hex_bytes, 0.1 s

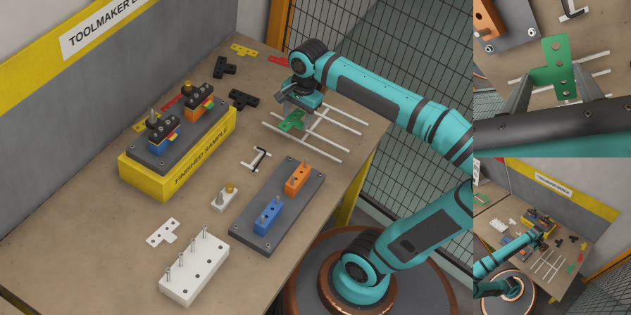R 246 1154 1151, 0 100 0, -78 0 63, 59. Camera 1292, 5 76 65, 100 -7 0

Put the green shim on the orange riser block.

8CE74180080480A7DA8D1
